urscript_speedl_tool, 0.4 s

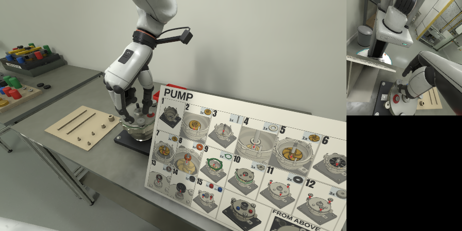R -121 295 378, 1 100 0, -71 1 -70, 17, tips 20 40 176, 21 93 178, 9 62 96, -14 57 87, -30 56 78. Camera 1321, -3 63 78, 100 5 0

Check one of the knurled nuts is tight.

speedl(in_tool([-0.023, 0.015, -0.011, 0.00, 0.00, -0.11]), a=5)
rq_move(219)
set_thumb([0.002, -0.005, -0.001])
set_index([0.001, 0.008, 0.000])
set_middle([0.001, -0.001, 0.002])
set_ring([0.001, -0.001, 0.010])
set_little([0.000, -0.001, 0.008])
